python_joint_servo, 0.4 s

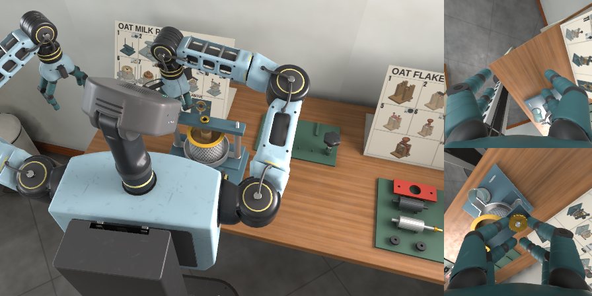R joints 107 16 -85 95 -73 98 -138, 403 11 246, 0 0 -100, 77 64 -1, 23, tips 19 -19 130, 19 20 131, -19 9 127, -19 -9 127. L joints 110 73 -85 111 -75 111 3, 402 330 270, 0 0 -100, 79 -61 0, 84, tips 18 50 131, 19 -50 131, -19 -50 131, -19 50 131. Torso joints 691. Base. Camera -347 -228 1083, 59 9 -80, 13 -99 -2
right.servo_j([1.865, 0.273, -1.489, 1.665, -1.271, 1.703, -2.409])
right.gripper.move(0.023)
right.move_thumb(0.019, -0.019, 0.130)
right.move_index(0.019, 0.020, 0.131)
right.move_middle(-0.019, 0.009, 0.127)
right.move_ring(-0.019, -0.009, 0.127)
left.servo_j([1.925, 1.283, -1.482, 1.941, -1.311, 1.931, 0.048])
left.gripper.move(0.084)
left.move_thumb(0.018, 0.050, 0.131)
left.move_index(0.019, -0.050, 0.131)
left.move_middle(-0.019, -0.050, 0.131)
left.move_ring(-0.019, 0.050, 0.131)
torso.move(0.691)
base.move(0.000, 0.000, 0.000)

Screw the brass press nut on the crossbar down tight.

right.servo_j([1.967, 0.300, -1.578, 1.736, -1.177, 1.618, -1.379])
right.gripper.move(0.007)
right.move_thumb(0.019, 0.000, 0.122)
right.move_index(0.019, -0.009, 0.117)
right.move_middle(-0.019, -0.007, 0.118)
right.move_ring(-0.019, 0.007, 0.118)
left.servo_j([1.926, 1.283, -1.481, 1.942, -1.311, 1.932, 0.048])
left.gripper.move(0.083)
left.move_index(0.019, -0.050, 0.132)
